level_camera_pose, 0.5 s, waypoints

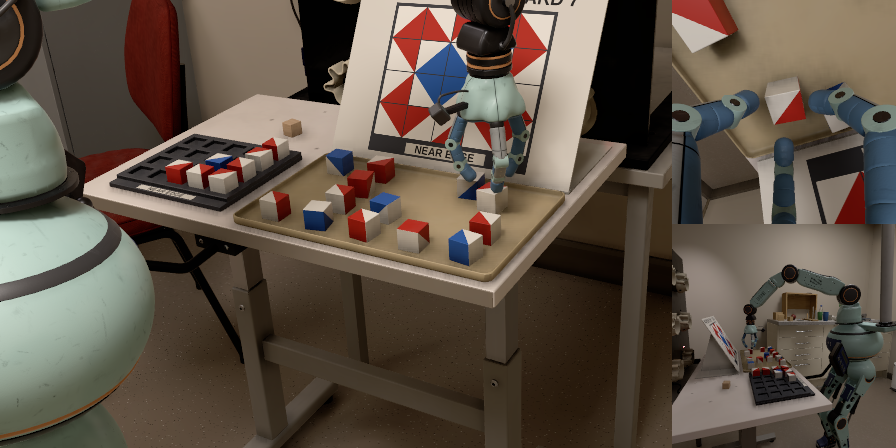R 170 533 1170, 0 100 0, -7 0 100, 45, tips 0 -31 147, 26 15 147, -26 15 147. Base. Camera 1312, -4 45 89, 100 9 0
R543633542500600500493500600045t500500500i500500500m500500500 B500500500

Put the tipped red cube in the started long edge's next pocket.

R543639542500600500496500600045i500500499
